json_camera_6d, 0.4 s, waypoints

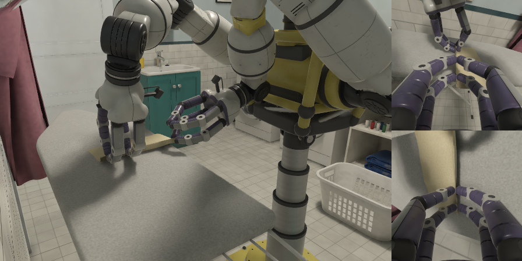R -221 58 872, -18 78 59, 52 59 -62, 0, tips 29 -16 233, 29 9 232, -29 13 234, -29 -12 234. L -61 -2 969, -82 46 -34, -54 -41 74, 0, tips 29 11 233, 29 -10 234, -29 -13 234, -29 12 234. Camera 1253, -1 -94 -33
{"right": {"position": [-0.221, 0.058, 0.872], "rotation": [0.837, -0.194, 0.513, 0.517, 0.591, -0.620], "gripper": 0.000, "thumb": [0.029, -0.016, 0.233], "index": [0.029, 0.009, 0.232], "middle": [-0.029, 0.013, 0.234], "ring": [-0.029, -0.012, 0.234]}, "left": {"position": [-0.061, -0.002, 0.969], "rotation": [-0.201, -0.789, -0.581, -0.540, -0.405, 0.738], "gripper": 0.000, "thumb": [0.029, 0.011, 0.233], "index": [0.029, -0.010, 0.234], "middle": [-0.029, -0.013, 0.234], "ring": [-0.029, 0.012, 0.234]}}

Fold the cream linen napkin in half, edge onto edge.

{"right": {"position": [-0.221, 0.057, 0.872], "rotation": [0.836, -0.193, 0.513, 0.517, 0.589, -0.621], "gripper": 0.026, "thumb": [0.029, -0.026, 0.234], "index": [0.029, 0.025, 0.234], "middle": [-0.029, 0.025, 0.234], "ring": [-0.029, -0.026, 0.234]}, "left": {"position": [-0.061, -0.002, 0.969], "rotation": [-0.199, -0.788, -0.582, -0.546, -0.404, 0.734], "gripper": 0.024, "thumb": [0.029, 0.025, 0.235], "index": [0.029, -0.025, 0.235], "middle": [-0.029, -0.027, 0.235], "ring": [-0.029, 0.026, 0.234]}}
